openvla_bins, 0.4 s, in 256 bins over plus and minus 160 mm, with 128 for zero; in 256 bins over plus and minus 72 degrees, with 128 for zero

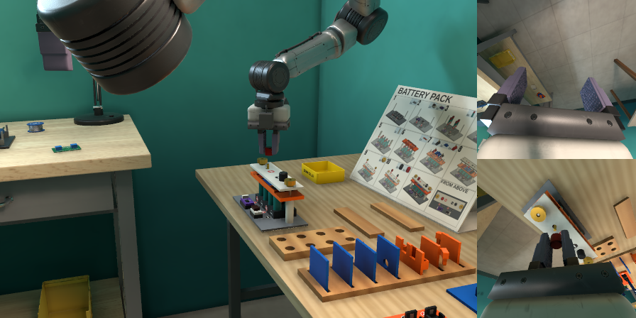R 74 -27 1194, 2 96 26, 97 5 -23, 19. L -229 -143 701, 1 96 26, -23 26 -94, 94. Base. Camera 439, -1 -96 -26

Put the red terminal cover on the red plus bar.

127 136 131 128 128 128 25 128 128 128 128 128 128 255 128 128 128
